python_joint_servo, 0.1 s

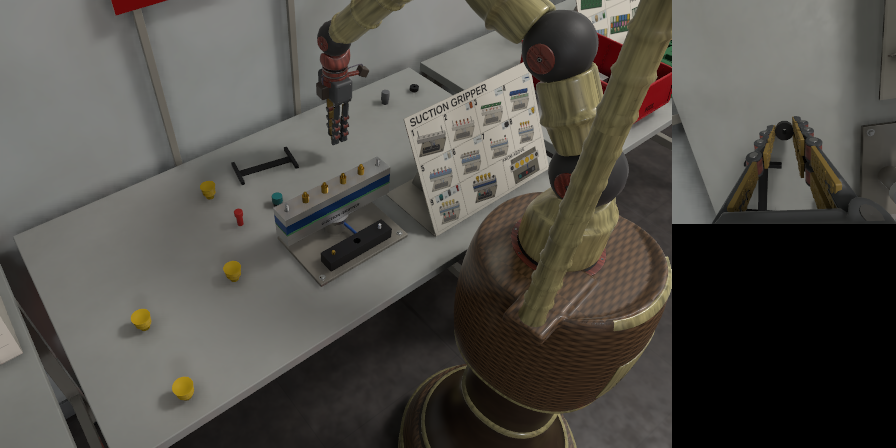R joints 2 31 30 73 0 44 -78, 695 -19 85, 1 -1 -100, -97 23 -1, 27. Torso joints 284. Base. Camera -195 831 1018, 50 -48 -72, -70 -72 -1
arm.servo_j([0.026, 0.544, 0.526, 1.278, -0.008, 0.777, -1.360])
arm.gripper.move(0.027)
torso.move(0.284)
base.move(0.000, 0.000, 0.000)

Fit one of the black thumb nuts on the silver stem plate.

arm.servo_j([-0.042, 0.464, 0.537, 1.347, -0.007, 0.788, -1.310])
arm.gripper.move(0.019)
